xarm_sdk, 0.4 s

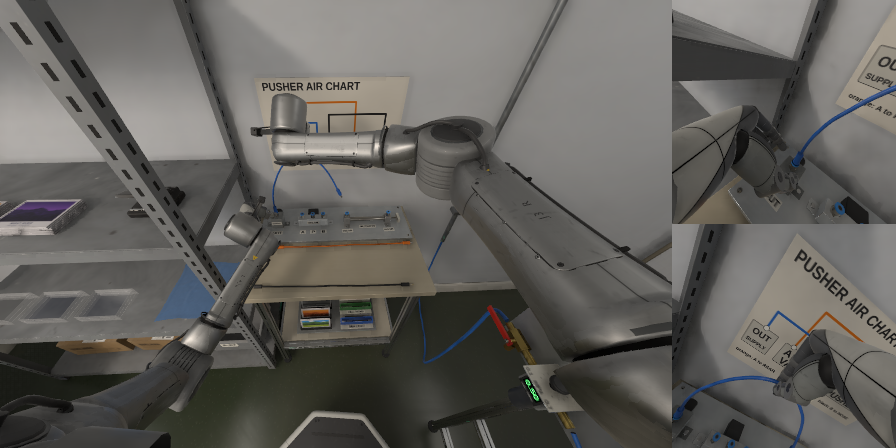R 805 164 325, 26 2 -97, 96 7 26, 0, tips 17 43 135, 18 56 136, 7 49 67, -11 46 60. L 746 286 126, 68 -40 -62, -50 -87 0, 23, tips 14 -24 134, 17 -78 135, 7 -47 80, -11 -43 71. Base. Head 3 44. Camera 139 7 668, 71 4 -70, 5 -100 0
right.set_servo_cartesian([804.6, 164.2, 324.9, 165.0, -0.1, 93.9])
right.set_gripper_position(0)
right.move_thumb(17.2, 42.7, 134.7)
right.move_index(17.8, 55.9, 135.8)
right.move_middle(6.9, 48.7, 67.4)
right.move_ring(-10.9, 46.3, 60.0)
left.set_servo_cartesian([745.6, 285.9, 126.4, 179.6, -51.9, -29.7])
left.set_gripper_position(185)
left.move_thumb(14.2, -23.8, 134.0)
left.move_index(16.7, -78.0, 135.3)
left.move_middle(7.1, -47.1, 79.8)
left.move_ring(-10.7, -43.3, 70.9)
base.move(0.0, 0.0, 0.0)
head.move(3.1, 44.0)

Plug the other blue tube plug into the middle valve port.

right.set_servo_cartesian([805.0, 164.2, 324.6, 165.0, -0.1, 93.9])
right.move_thumb(18.6, 57.3, 130.4)
right.move_index(20.0, 42.7, 131.5)
right.move_middle(6.9, 48.4, 67.7)
right.move_ring(-10.9, 46.2, 60.3)
left.set_servo_cartesian([743.5, 251.9, 153.3, 172.8, -55.2, -26.9])
left.set_gripper_position(188)
left.move_thumb(14.6, -23.6, 134.1)
left.move_index(16.6, -78.0, 135.3)
left.move_middle(7.1, -47.1, 79.9)
left.move_ring(-10.7, -44.0, 70.7)
base.move(0.1, 0.0, 0.0)
